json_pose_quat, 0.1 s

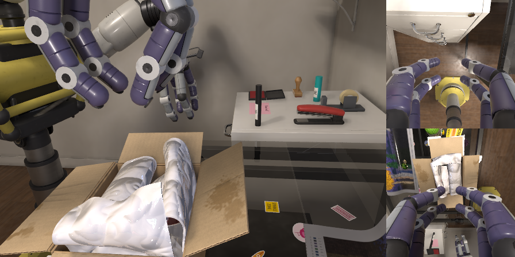R 817 -369 1050, 0 0 -100, -97 -25 0, 28, tips 30 -27 235, 29 27 234, -29 27 234, -29 -27 235. L 595 190 795, 17 4 -99, 24 -97 0, 60, tips 29 43 234, 29 -43 235, -29 -43 234, -29 43 234. Camera 1032 -636 1125, -41 82 -40, 91 41 -7
{"right": {"position": [0.817, -0.369, 1.050], "rotation": [0.002, -0.789, 0.614, 0.000], "gripper": 0.028, "thumb": [0.030, -0.027, 0.235], "index": [0.029, 0.027, 0.234], "middle": [-0.029, 0.027, 0.234], "ring": [-0.029, -0.027, 0.235]}, "left": {"position": [0.595, 0.190, 0.795], "rotation": [0.009, -0.989, -0.120, -0.085], "gripper": 0.060, "thumb": [0.029, 0.043, 0.234], "index": [0.029, -0.043, 0.235], "middle": [-0.029, -0.043, 0.234], "ring": [-0.029, 0.043, 0.234]}}

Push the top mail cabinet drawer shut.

{"done": true}
